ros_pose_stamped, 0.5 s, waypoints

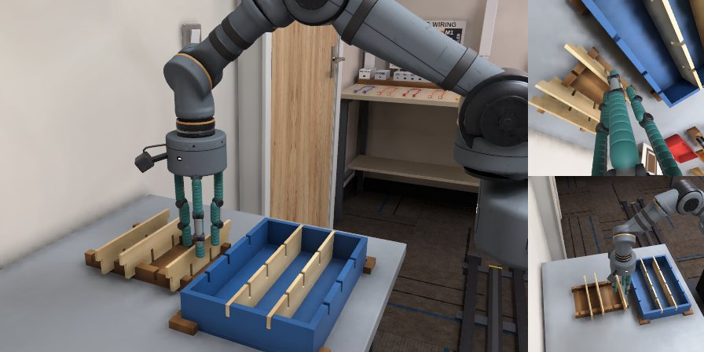R 595 163 65, 0 0 -100, -100 0 0, 42. Base. Camera 172 799 447, 40 -86 -32, -90 -43 0
pose: {position: {x: 0.5951, y: 0.1627, z: 0.0648}, orientation: {x: -0.707, y: 0.707, z: 0.003, w: 0.000}}
gripper: {position: 0.0421}
base: {forward: 0.0000, left: 0.0000, turn_left: 0.000}

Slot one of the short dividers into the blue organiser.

pose: {position: {x: 0.5956, y: 0.1626, z: 0.0491}, orientation: {x: -0.707, y: 0.707, z: 0.002, w: 0.001}}
base: {forward: 0.0000, left: -0.0001, turn_left: 0.000}
